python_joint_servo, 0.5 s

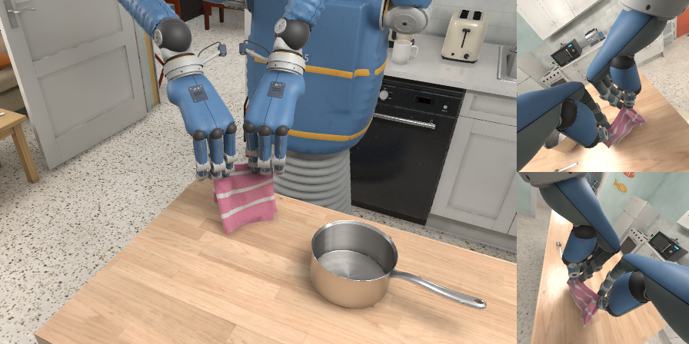R joints 111 28 64 98 -82 -36 16, 686 0 157, -1 2 -100, 60 80 1, 0, tips 28 70 197, 37 94 199, 7 85 200, -22 84 194. L joints 149 -5 24 120 79 26 -53, 630 88 159, 1 -3 -100, -98 -19 0, 0, tips 26 -62 198, 37 -85 201, 7 -81 198, -22 -81 194. Torso joints 330. Camera 1427 462 737, -74 -36 -57, -43 90 1
right.servo_j([1.946, 0.495, 1.121, 1.717, -1.426, -0.628, 0.272])
right.gripper.move(0.000)
right.move_thumb(0.028, 0.070, 0.197)
right.move_index(0.037, 0.094, 0.199)
right.move_middle(0.007, 0.085, 0.200)
right.move_ring(-0.022, 0.084, 0.194)
left.servo_j([2.598, -0.091, 0.427, 2.091, 1.378, 0.462, -0.928])
left.gripper.move(0.000)
left.move_thumb(0.026, -0.062, 0.198)
left.move_index(0.037, -0.085, 0.201)
left.move_middle(0.007, -0.081, 0.198)
left.move_ring(-0.022, -0.081, 0.194)
torso.move(0.330)

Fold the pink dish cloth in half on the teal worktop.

right.servo_j([2.057, 0.539, 1.065, 1.848, -1.519, -0.645, 0.523])
right.move_thumb(0.030, 0.099, 0.184)
right.move_index(0.036, 0.078, 0.194)
right.move_middle(0.008, 0.075, 0.195)
left.servo_j([2.658, -0.062, 0.448, 2.124, 1.398, 0.401, -1.055])
left.move_thumb(0.031, -0.097, 0.184)
left.move_index(0.035, -0.062, 0.192)
left.move_middle(0.008, -0.076, 0.195)
